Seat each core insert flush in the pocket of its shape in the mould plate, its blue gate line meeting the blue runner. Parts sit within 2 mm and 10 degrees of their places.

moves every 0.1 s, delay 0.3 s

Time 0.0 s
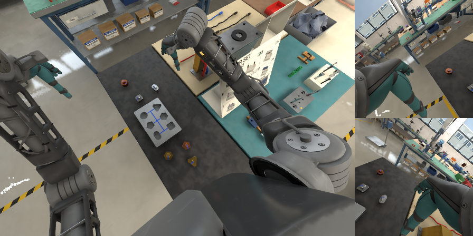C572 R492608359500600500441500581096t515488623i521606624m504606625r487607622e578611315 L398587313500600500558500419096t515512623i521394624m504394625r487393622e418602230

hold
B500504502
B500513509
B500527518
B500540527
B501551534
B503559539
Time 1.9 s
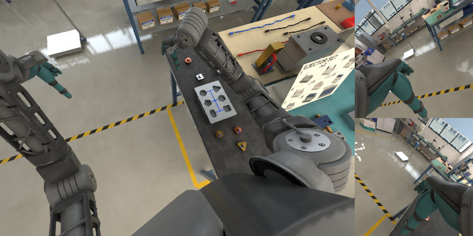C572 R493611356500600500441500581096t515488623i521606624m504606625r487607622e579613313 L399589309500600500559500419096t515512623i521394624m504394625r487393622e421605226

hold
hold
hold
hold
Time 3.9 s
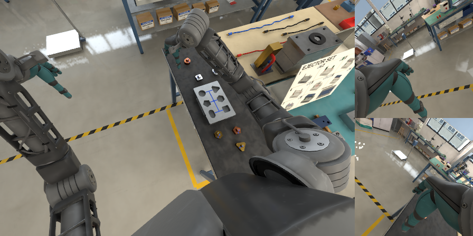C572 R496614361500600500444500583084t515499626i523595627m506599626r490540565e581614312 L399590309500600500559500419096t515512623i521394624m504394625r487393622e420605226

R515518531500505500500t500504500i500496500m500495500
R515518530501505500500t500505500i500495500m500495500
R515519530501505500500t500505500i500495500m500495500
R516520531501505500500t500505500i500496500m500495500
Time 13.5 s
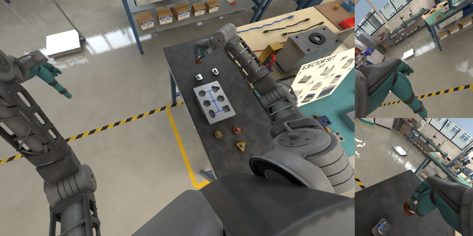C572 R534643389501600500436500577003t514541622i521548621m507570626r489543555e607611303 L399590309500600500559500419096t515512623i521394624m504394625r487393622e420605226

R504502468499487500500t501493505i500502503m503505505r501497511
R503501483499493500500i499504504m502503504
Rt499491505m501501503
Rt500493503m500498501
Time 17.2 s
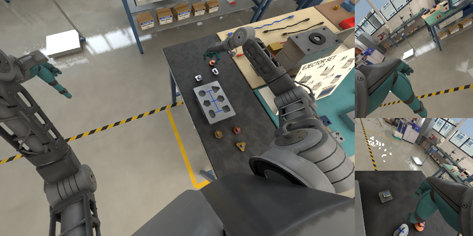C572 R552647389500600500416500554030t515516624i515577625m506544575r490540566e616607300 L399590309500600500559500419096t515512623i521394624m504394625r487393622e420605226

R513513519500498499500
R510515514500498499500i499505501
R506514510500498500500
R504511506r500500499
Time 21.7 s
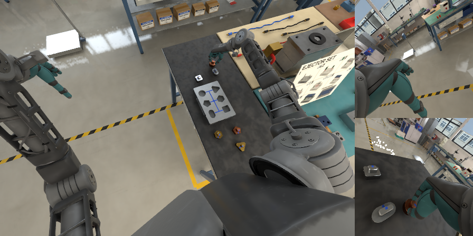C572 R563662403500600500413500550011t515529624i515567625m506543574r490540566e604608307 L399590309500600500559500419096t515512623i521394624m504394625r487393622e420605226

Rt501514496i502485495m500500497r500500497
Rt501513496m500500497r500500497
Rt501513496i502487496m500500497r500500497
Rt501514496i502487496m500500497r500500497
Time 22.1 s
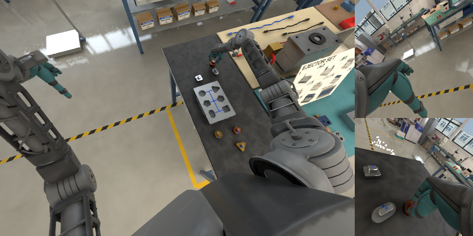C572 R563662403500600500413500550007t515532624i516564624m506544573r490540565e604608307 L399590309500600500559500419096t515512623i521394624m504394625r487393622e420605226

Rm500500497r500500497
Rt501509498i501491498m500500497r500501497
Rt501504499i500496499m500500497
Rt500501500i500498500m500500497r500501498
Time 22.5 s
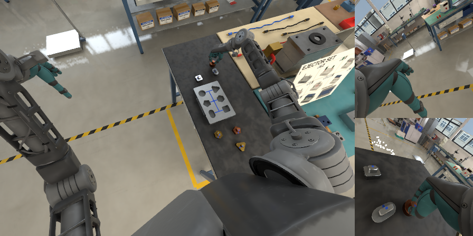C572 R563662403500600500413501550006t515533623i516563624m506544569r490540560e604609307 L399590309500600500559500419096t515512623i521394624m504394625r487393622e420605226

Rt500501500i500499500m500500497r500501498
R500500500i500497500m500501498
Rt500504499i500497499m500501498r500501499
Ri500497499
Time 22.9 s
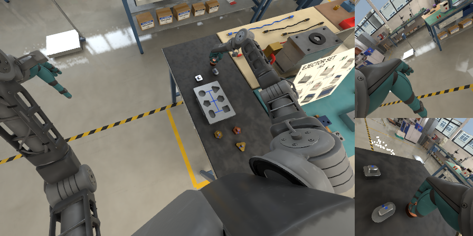C572 R563662403500600500413500550000t516538622i517557623m506544565r490541557e604608307 L399590309500600500559500419096t515512623i521394624m504394625r487393622e420605226

Rt499494502i499507502m500500502r500500502
R500499500t499484503i498515503m500499512r500498510
R500495500t499484502i498515502
R501490500t500490501i499508501
R502487500t500488500i500511500
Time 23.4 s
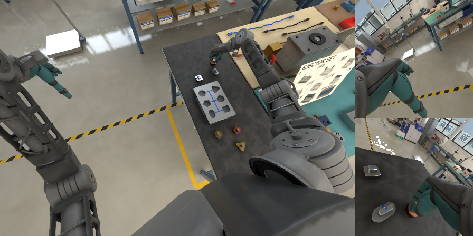C572 R563662403500600500413500550000t515538623i516557624m506544564r490542557e604608307 L399590309500600500559500419096t515512623i521394624m504394625r487393622e420605226

R501486500t500494500i500505500
R500488500t500487500i500513500
R500491500
Ri500507500
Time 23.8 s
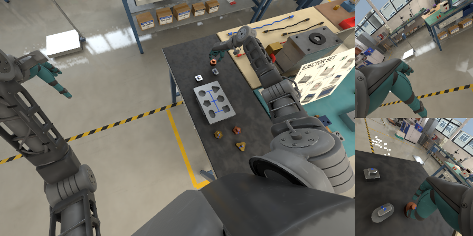C572 R563658403500600500413500550022t515521625i515573625m506544575r490540566e605607307 L399590309500600500559500419096t515512623i521394624m504394625r487393622e420605226

hold
hold
hold
hold
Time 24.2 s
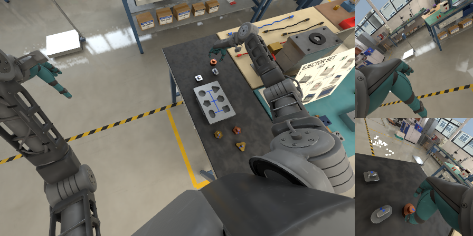C572 R563655403500600500413500550037t515511624i515583625m506544575r490540566e606606307 L399590309500600500559500419096t515512623i521394624m504394625r487393622e420605226

hold
Rt500497501i501504501m500500505
Rt500490501i504511501m499503523
Rt500482500i505515500m499525543
Rt500481498i506515499m500557543
Ri505511498m501558526
Ri504507498
Ri502503499m501515499
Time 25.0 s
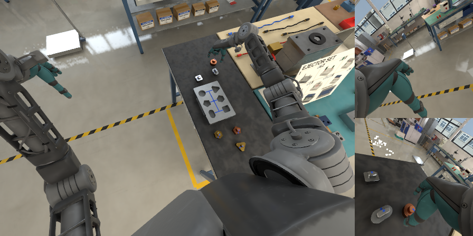C572 R563655403500600500413500550055t515501626i518593626m505547599r490540566e606606307 L399590309500600500559500419096t515512623i521394624m504394625r487393622e420605226

Rm500504500
Rt500504501i501500500m500497500
Rt500507501i500496500m500494500
Ri500496500m500495500
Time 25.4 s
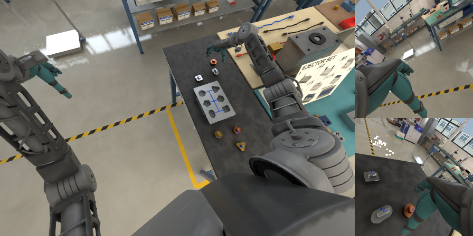C572 R563655403500600500413500550096t515488623i523602626m506605625r490540566e606606307 L399590309500600500559500419096t515512623i521394624m504394625r487393622e420605226

R500500501i500499499m500496500
hold
hold
Rt500503500i500508498
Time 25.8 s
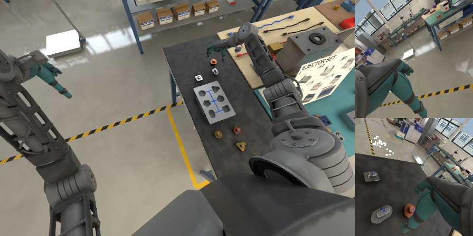C572 R563655403500600500413500550089t515495624i524597627m506601625r490540566e606606307 L399590309500600500559500419096t515512623i521394624m504394625r487393622e420605226

R501500501t500508501i500505499m500497500r500500499
R501500502t500508500i500501498m500493500r500499500
R502501503t500512500i500492499m500488500r500499500
R503502503t500510500i500491499m500488500r500500501
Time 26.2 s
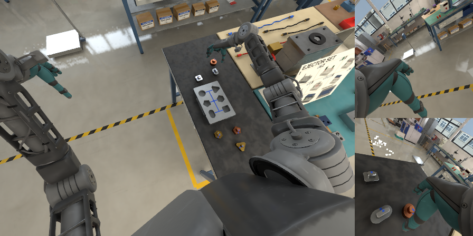C572 R563655403500600500413500550087t515497624i523599627m506599625r490540566e605606307 L399590309500600500559500419096t515512623i521394624m504394625r487393622e420605226

R502503503t500511500i500490500m500488500
R501502504t500510500i500488500m500488500
R501503504t500510500i500488500m500488500
R501504502t500509500i500489500m500490500
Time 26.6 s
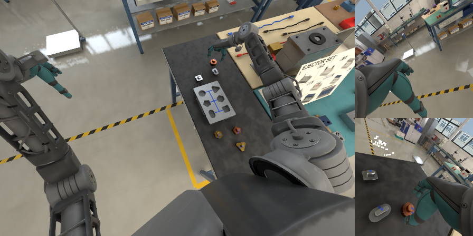C572 R564655405500600500413500550064t515510625i523591625m506586625r490540566e605606308 L399590309500600500559500419096t515512623i521394624m504394625r487393622e420605226

R501505501t500502500i500488500m500495500
R500504500t500503500i500495500m500497500
R500504500t500502500i500495500
R500505500t500504499i500499499m500497499r500500499
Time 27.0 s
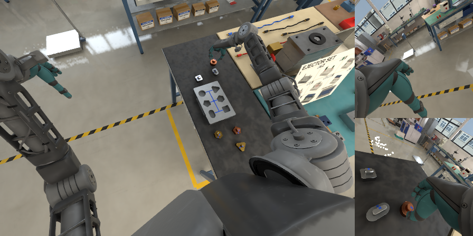C572 R565657406500600500413500550038t515521625i523577626m506572625r490540567e603606309 L399590309500600500559500419096t515512623i521394624m504394625r487393622e420605226

R500505500t500501500i500498500m500499500
R500504500
R500503500
R500502500m500501500
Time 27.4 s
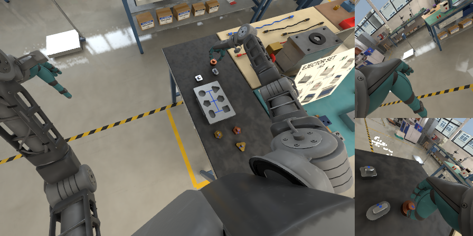C572 R565659406500600500413500550031t515524624i523571625m506569625r490540566e602606309 L399590309500600500559500419096t515512623i521394624m504394625r487393622e420605226

Rt500501500
hold
hold
R500500500t500502500i500499500
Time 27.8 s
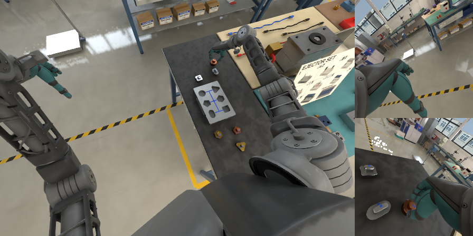C572 R565660406500600500413501550032t515523625i523570626m506570625r490540566e602607309 L399590309500600500559500419096t515512623i521394624m504394625r487393622e420605226

R500501500t501507498i500496499m500497499
Rt500502500i500499500m501500500
R500502501500500501500t500506499i500497500m500497500
R500502501t500498501i500500501m500500501
R501503501t500502500i500498500m500498500
R502504501t500497500i501500500
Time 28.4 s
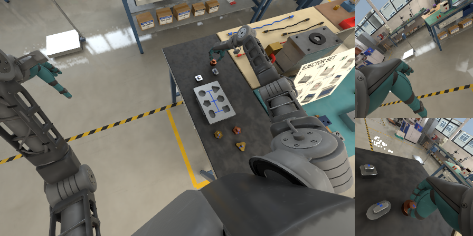C572 R565660406500600500413500550026t515528624i523568625m506569625r490540566e602607309 L399590309500600500559500419096t515512623i521394624m504394625r487393622e420605226

R502505501t500498500m500499500
R501505500
R500504500
R500503500
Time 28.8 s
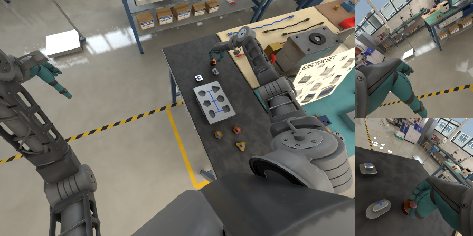C572 R565662406499600500413500550024t515528624i524567626m506567625r490540566e601607309 L399590309500600500559500419096t515512623i521394624m504394625r487393622e420605226

Ri499500500
R500501500
hold
hold
hold
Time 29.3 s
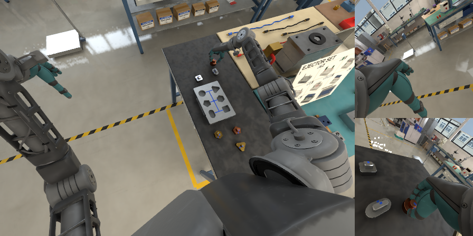C572 R565663407499600500413500550026t515526624i524567625m506567625r490540566e600607310 L399590309500600500559500419096t515512623i521394624m504394625r487393622e420605226

R500500499
R499499499t500504500i500495500m500495500
hold
R500499500t500504500i500495500m500495500
Rt500501500i500499500m500499500
Rt500504499i500498499m500498499r500500499
Rt500505498m500497498r500500497
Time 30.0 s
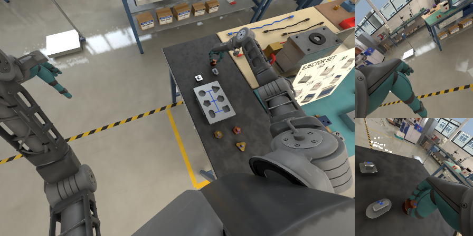C572 R565663406499600500413500550020t515529624i523564626m506564626r490540566e601608309 L399590309500600500559500419096t515512623i521394624m504394625r487393622e420605226

Rt500506498i500496499m500495498
Rr500500497
Rr500500497
Rt500506499
Ri499497499r500500497
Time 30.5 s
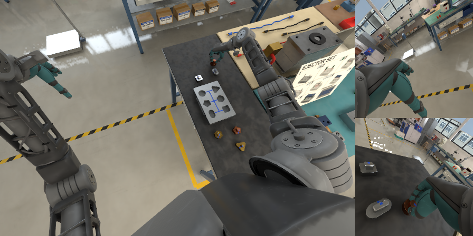C572 R565663406500600500413500550016t515531624i524562625m506563625r490540563e601608309 L399590309500600500559500419096t515512623i521394624m504394625r487393622e420605226

hold
Rr500501498
Rt501507498r500501498
hold
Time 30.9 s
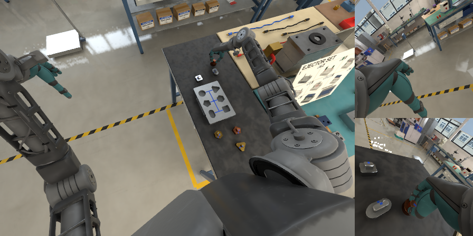C572 R565663406499600500413500550016t515531624i524561625m506562625r490540560e601608309 L399590309500600500559500419096t515512623i521394624m504394625r487393622e420605226

Ri499496499r500501498
hold
Rt500508498r500501499
hold
Rr499501500
R500499500t501508498
R499497500
R500494500
R500490500
R501489500
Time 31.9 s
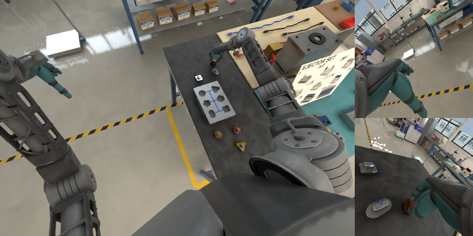C572 R565663406500600500413500550016t515531624i523561625m506563625r489543556e601608309 L399590309500600500559500419096t515512623i521394624m504394625r487393622e420605226

R501489500
R500491500
R500494501
hold
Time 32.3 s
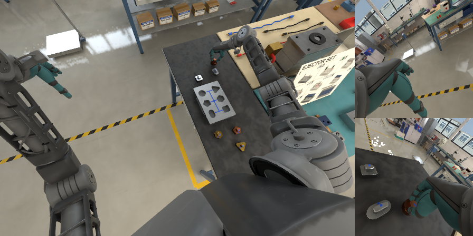C572 R565660406500600500413500550016t515531624i523562625m506563625r489543556e602607309 L399590309500600500559500419096t515512623i521394624m504394625r487393622e420605226

hold
hold
hold
hold
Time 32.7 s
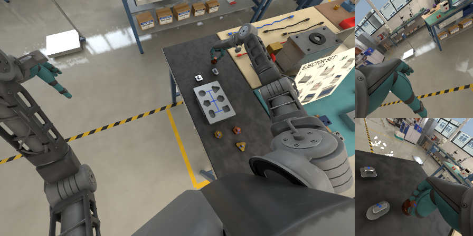C572 R565658406500600500413500550016t515531624i523562625m506563625r489543556e603606309 L399590309500600500559500419096t515512623i521394624m504394625r487393622e420605226

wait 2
R500497500
R500495499
R499490498
R498486497
R499482496
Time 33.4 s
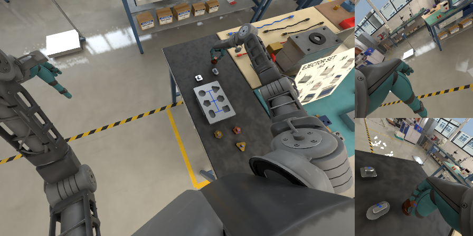C572 R565657406500600500413500550016t515531624i523562625m506563625r489543556e603606309 L399590309500600500559500419096t515512623i521394624m504394625r487393622e420605226

R498481494500501500500
R496483488500502500500
R494488481500504500500
R492492476500505500500
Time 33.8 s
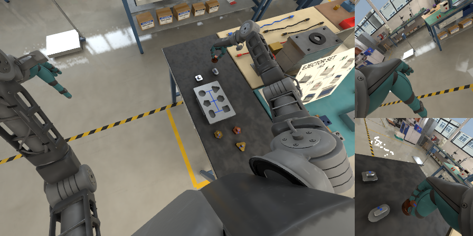C572 R564652405500600500413500550016t515531624i523562625m506563625r489543556e605605308 L399590309500600500559500419096t515512623i521394624m504394625r487393622e420605226

R491494475500506500500e525497482
R490495475500506500500
R489495474500506500500
R489495473500506501500
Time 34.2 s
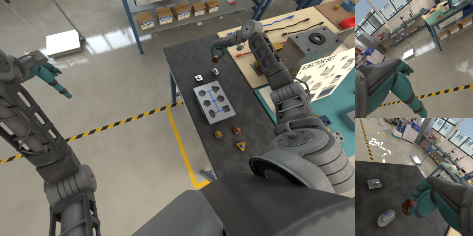C572 R562647397500600500416500554016t515531624i523562625m506563625r489543556e613605303 L399590309500600500559500419096t515512623i521394624m504394625r487393622e420605226

R490496474500506501500
R490498475499506500500
R490500476499505500500
R489501475500505500500
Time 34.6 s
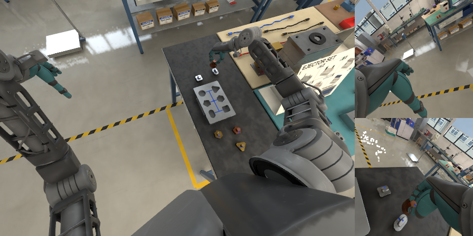C572 R560643390500600501422500562016t515532624i523562625m506563625r489543556e624602299 L401587314500600500558500419096t515512623i521394624m504394625r487393622e422603231

R489501475500506500500
R489500475500506500500
R490499475500505500500
R489499475500505500500
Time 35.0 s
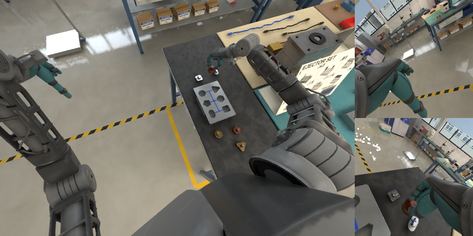C572 R556643379500600500427500568016t515532624i523562625m506563625r489543556e629603292 L401587314500600500558500419096t515512623i521394624m504394625r487393622e422603231

R488500474499505500500
R488501474499505500500
R489501474500505500500
R490501474500506500500
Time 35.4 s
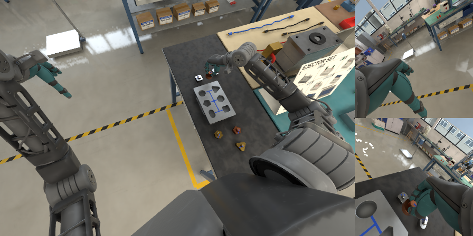C572 R552643369500600501433499574016t515532624i523562625m506563625r489543556e631606287 L401587314500600500558500419096t515512623i521394624m504394625r487393622e422603231

R491501474500506500500
R491501476500505500500
R492501479500504500500t500508498
R494501483499504500500
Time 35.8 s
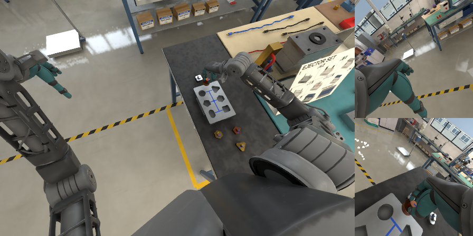C572 R547644359500600500438500579016t515532624i523562625m506563625r489543556e631609281 L401587314500600500558500419096t515512623i521394624m504394625r487393622e422603231

R495500487499503500500
R496499491500502500500
R497500495
R498500498
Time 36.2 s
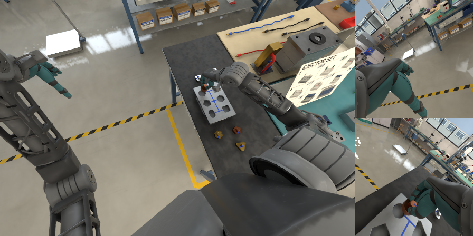C572 R543645348500600500445500583016t515532624i523562625m506563625r489543556e631612277 L401587314500600500558500419096t515512623i521394624m504394625r487393622e422603231

hold
hold
R500499500
hold
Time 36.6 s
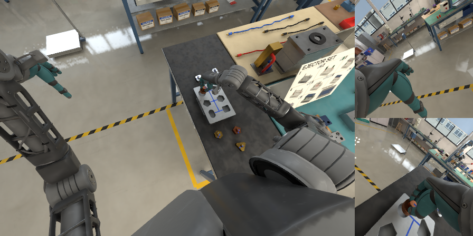C572 R542645346500600500446500584016t515532624i523562625m506563625r489543556e630613276 L401587314500600500558500419096t515512623i521394624m504394625r487393622e422603231

hold
R500500500
R501501500
R500503500
R500505501
R499506500
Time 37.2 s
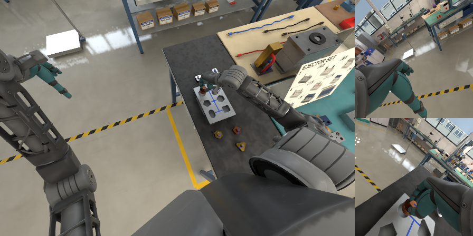C572 R542645345500600500446500584016t515532624i523562625m506563625r489543556e630613276 L401587314500600500558500419096t515512623i521394624m504394625r487393622e422603231

R499507500
R499506499
R499505500
R499503500
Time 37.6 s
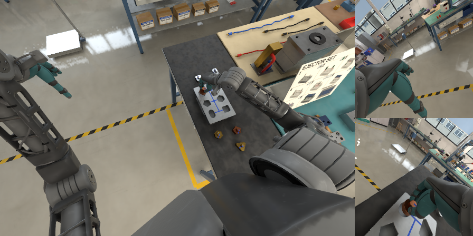C572 R542648345500600500446500584016t515532624i523562625m506563625r489543556e630614275 L401587314500600500558500419096t515512623i521394624m504394625r487393622e422603231

R500502501
hold
hold
hold
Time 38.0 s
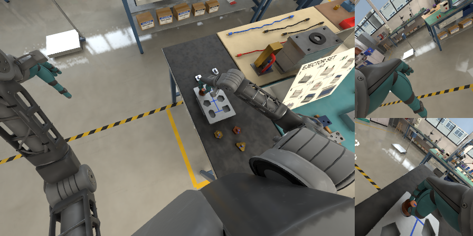C572 R542650345500600500446500584016t515532624i523562625m506563625r489543556e630614275 L401587314500600500558500419096t515512623i521394624m504394625r487393622e422603231

hold
R500500500
R500501499
R501502499
R501502500
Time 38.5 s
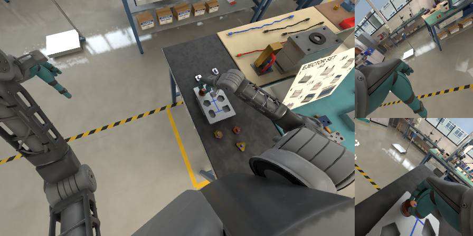C572 R542650345500600500446500584016t515532624i523562625m506563625r489543556e630615275 L401587314500600500558500419096t515512623i521394624m504394625r487393622e422603231

R500502500
R500502500
R500502500
R500502500
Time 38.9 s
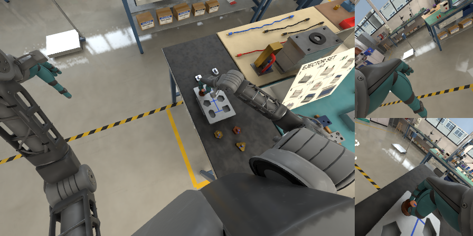C572 R542651345500600500446500584016t515532624i523562625m506563625r489543556e630615274 L401587314500600500558500419096t515512623i521394624m504394625r487393622e422603231

R500502501
R500502501
R499503500
R499503500
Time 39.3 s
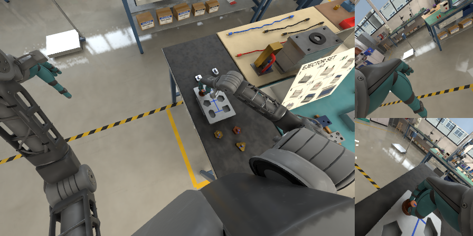C572 R542652345500600500446500584016t515532624i523562625m506563625r489543556e630615273 L401587314500600500558500419096t515512623i521394624m504394625r487393622e422603231

R500503501
R500503501
R500503501
R500503501
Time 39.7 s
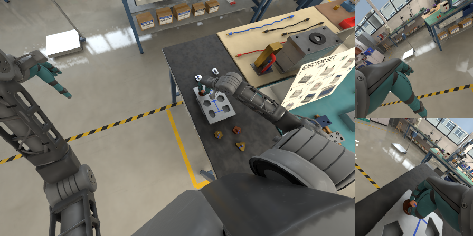C572 R542654345500600500446500584016t515532624i523562625m506563625r489543556e629615273 L401587314500600500558500419096t515512623i521394624m504394625r487393622e422603231

R500502500
R501502500
R501503501
R500503501
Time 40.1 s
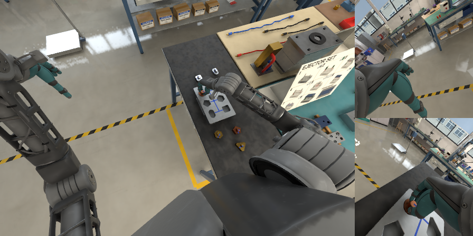C572 R542656345500600500446500584016t515531624i523561625m506562625r489543556e629616273 L401587314500600500558500419096t515512623i521394624m504394625r487393622e422603231

R500499500
hold
hold
hold
